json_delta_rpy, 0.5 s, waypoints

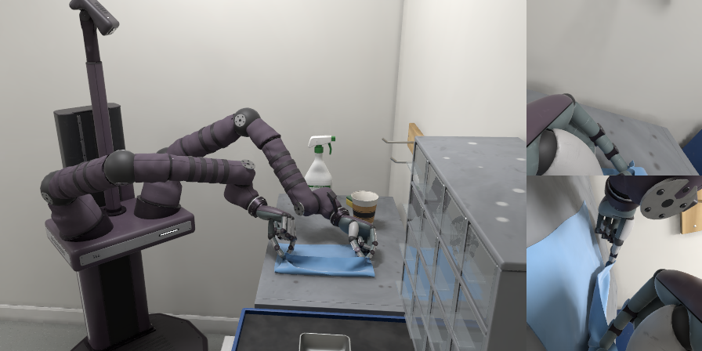R 665 247 41, 63 -30 -72, 64 72 26, 0, tips 16 31 140, 17 45 141, 7 38 65, -9 36 58, -22 35 52. L 820 417 34, 69 -57 -45, -63 -78 1, 0, tips 15 -34 141, 15 -49 142, 7 -37 68, -9 -35 60, -23 -35 54. Camera 1589 -551 726, -74 58 -34, 62 78 -2

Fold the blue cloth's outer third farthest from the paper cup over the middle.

{"right": {"position": {"x": -17.6, "y": 9.0, "z": 4.8}, "grip": 0.14, "thumb": {"thumb_x": -1.0, "thumb_y": -13.7, "thumb_z": -1.1}, "index": {"index_x": -2.1, "index_y": 21.5, "index_z": -1.1}, "middle": {"middle_x": 0.1, "middle_y": -2.8, "middle_z": 13.1}, "ring": {"ring_x": 0.0, "ring_y": -4.2, "ring_z": 12.4}, "little": {"little_x": 1.0, "little_y": -4.2, "little_z": 8.4}}, "left": {"position": {"x": -7.5, "y": 16.8, "z": 5.1}, "rotation": {"roll": 1.6, "pitch": 1.4, "yaw": 0.0}, "grip": 0.15, "thumb": {"thumb_x": 0.1, "thumb_y": 16.3, "thumb_z": -1.7}, "index": {"index_x": 0.4, "index_y": -17.9, "index_z": -2.2}, "middle": {"middle_x": -0.7, "middle_y": 1.0, "middle_z": 6.6}, "ring": {"ring_x": 0.0, "ring_y": 2.2, "ring_z": 9.5}, "little": {"little_x": 0.1, "little_y": 2.2, "little_z": 8.2}}}
